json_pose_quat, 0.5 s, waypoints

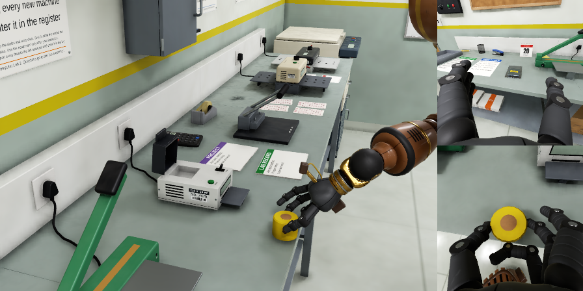R 342 -360 46, 61 -39 -69, -55 -84 -1, 57, tips 0 -40 146, 23 59 147, 0 35 148, -23 -22 97. L 665 258 204, 85 -52 -7, -52 -85 -9, 126, tips 0 76 145, 23 -74 147, 0 -74 147, -23 -74 147. Camera 944 443 657, -41 -82 -39, -90 44 1
{"right": {"position": [0.342, -0.360, 0.046], "rotation": [0.109, 0.881, -0.263, 0.378], "gripper": 0.057, "thumb": [0.000, -0.040, 0.146], "index": [0.023, 0.059, 0.147], "middle": [0.000, 0.035, 0.148], "ring": [-0.023, -0.022, 0.097]}, "left": {"position": [0.665, 0.258, 0.204], "rotation": [0.155, 0.696, -0.228, 0.663], "gripper": 0.126, "thumb": [0.000, 0.076, 0.145], "index": [0.023, -0.074, 0.147], "middle": [0.000, -0.074, 0.147], "ring": [-0.023, -0.074, 0.147]}}

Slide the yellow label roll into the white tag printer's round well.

{"right": {"position": [0.377, -0.398, 0.126], "rotation": [0.121, 0.876, -0.283, 0.372], "gripper": 0.042, "thumb": [0.000, -0.024, 0.143], "middle": [0.000, 0.015, 0.144]}}
